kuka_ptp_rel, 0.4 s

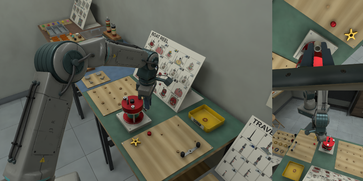R joints -55 41 -24 82 17 61 67, 507 381 128, 0 0 -100, -62 -78 0, 15. Torso joints 481. Camera 266 -257 731, 23 76 -61, 94 -33 -5

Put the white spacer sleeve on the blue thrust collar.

PTP_REL {A1 -1.99, A2 -5.25, A3 7.74, A4 -1.52, A5 -7.30, A6 4.64, A7 -24.29}
GRIP(9.8)
